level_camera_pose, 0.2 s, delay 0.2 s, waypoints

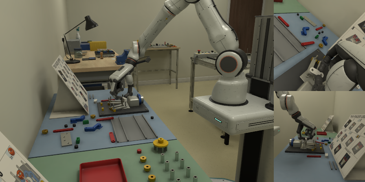R -83 390 1198, 6 99 -9, -84 0 -54, 2, tips 25 49 154, 26 81 156, 9 64 89, -14 61 79, -31 60 72. Base. Camera 1264, -1 28 96, 100 2 0
R479597549506599491416500446002t500500500i500500500m500500500r500500500l500500500 B500500500

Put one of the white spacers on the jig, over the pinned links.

R479598549506599491417500444000t500504499i501495497r500500499l501500500 B500501500
